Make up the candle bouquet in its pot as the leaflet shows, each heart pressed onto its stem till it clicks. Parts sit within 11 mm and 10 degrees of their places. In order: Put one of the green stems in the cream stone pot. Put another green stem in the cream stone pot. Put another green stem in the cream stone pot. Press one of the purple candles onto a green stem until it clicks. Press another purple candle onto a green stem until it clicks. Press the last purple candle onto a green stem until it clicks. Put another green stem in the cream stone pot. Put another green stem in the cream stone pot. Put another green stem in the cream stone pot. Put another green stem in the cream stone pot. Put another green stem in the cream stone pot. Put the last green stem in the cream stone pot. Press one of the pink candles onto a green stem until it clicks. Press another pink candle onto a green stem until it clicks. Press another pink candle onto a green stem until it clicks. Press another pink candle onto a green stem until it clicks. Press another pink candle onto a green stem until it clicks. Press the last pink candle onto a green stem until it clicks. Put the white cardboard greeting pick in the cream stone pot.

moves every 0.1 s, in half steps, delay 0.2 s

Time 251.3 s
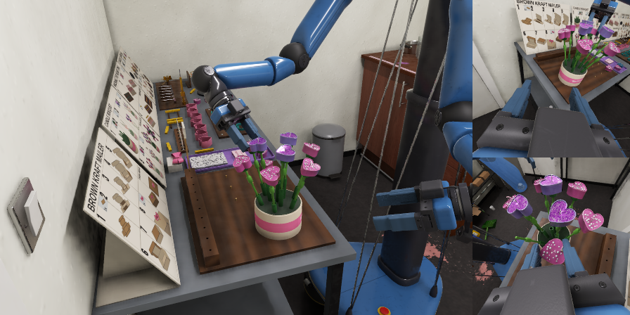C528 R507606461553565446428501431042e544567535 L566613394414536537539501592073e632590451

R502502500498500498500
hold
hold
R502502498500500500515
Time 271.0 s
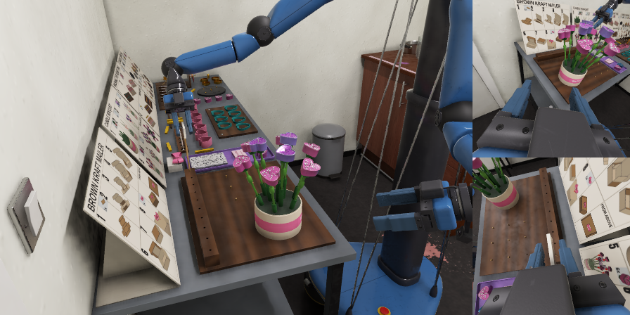C528 R453616509516575436403501476030e520549557 L566613394414536537539501592073e632590451

hold
R500498502500500500495
hold
R500500500500500500495
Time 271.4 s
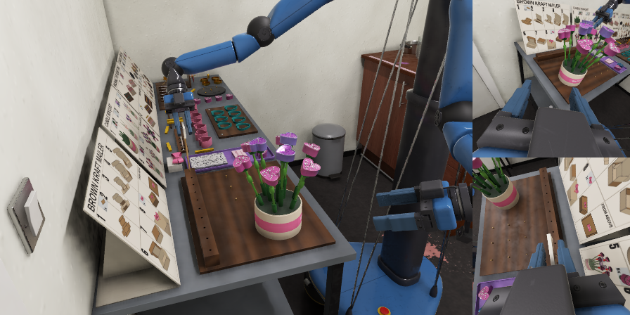C528 R453616509516575436403501476020e520549557 L566613394414536537539501592073e632590451

hold
R500500500500500500495
hold
R500498500500500500497
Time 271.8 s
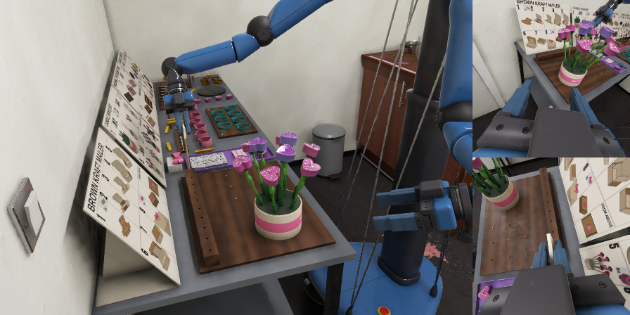C528 R453616509516575436403501476010e520548557 L566613394414536537539501592073e632590451

hold
hold
hold
hold
R500492500
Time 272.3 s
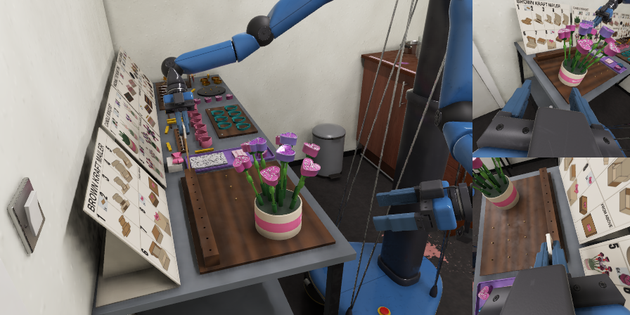C528 R453616509516575436403501476009e520548557 L566613394414536537539501592073e632590451

R500484500
R502474500
R502464500
R502460500
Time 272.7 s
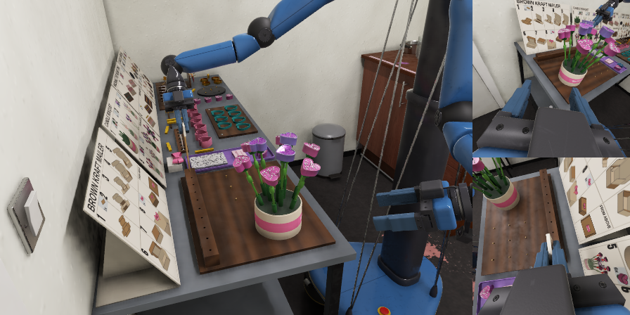C528 R453612509516575436403501476009e521551557 L566613394414536537539501592073e632590451

R504458500
R516462493
R531466483
R549472474
